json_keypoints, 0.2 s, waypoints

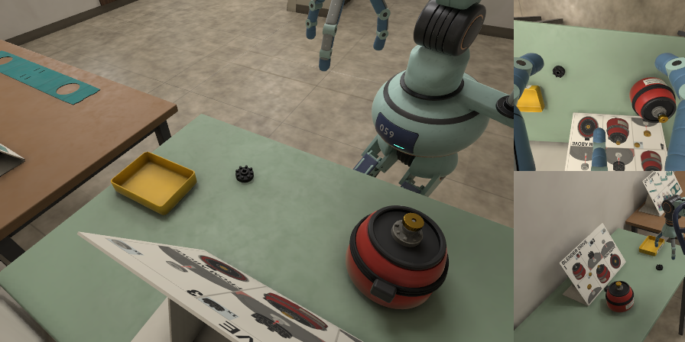R 388 28 303, 0 0 -100, 2 100 0, 129, tips 0 -72 147, 63 36 147, -63 36 147. Camera 804 402 537, -37 -60 -71, -83 56 -4
{"arm": {"points": [387.7, 28.0, 423.3, 386.1, -46.4, 303.2, 389.3, 102.4, 303.3], "thumb": [0.0, -72.4, 147.1], "index": [62.7, 36.2, 147.3], "middle": [-62.7, 36.2, 147.3]}}

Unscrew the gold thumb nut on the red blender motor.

{"arm": {"points": [393.8, 47.6, 419.5, 382.4, -12.8, 299.5, 405.2, 107.7, 299.4], "thumb": [0.0, -62.8, 146.4], "index": [48.5, 27.9, 146.6], "middle": [-48.5, 27.8, 146.6]}}
